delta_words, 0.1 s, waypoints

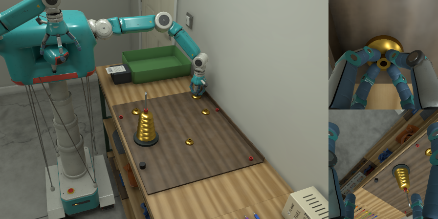R -403 546 1122, 0 100 0, 94 0 33, 126, tips 0 -73 123, 72 0 123, 0 72 123, -72 0 123. L 227 963 1471, 0 100 0, -41 0 -91, 15, tips 0 13 124, 14 0 124, 0 -15 124, -16 0 123. Base. Camera 998, 2 60 80, 100 -3 0

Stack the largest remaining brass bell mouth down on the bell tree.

R right 1t500500500m500500500 L tipaway 0 close 15t500496498i494500497m500505497r503500498 B499500500
